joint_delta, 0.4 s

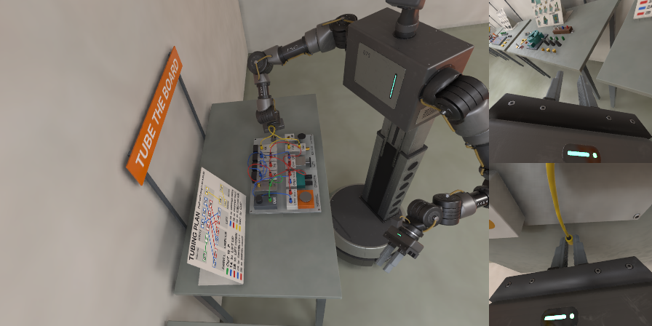R joints 72 36 -128 95 -72 -22 83, 366 -432 895, -17 -44 -88, 95 -30 -3, 11. L joints -25 33 11 129 -1 -49 -2, 450 467 1086, 86 24 -45, -8 -81 -59, 28. Torso joints 946. Base. Camera 838 644 2083, -15 -62 -77, -88 43 -18

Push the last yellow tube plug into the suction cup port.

R577697555579607661283489 L500503501499498500505500 T499
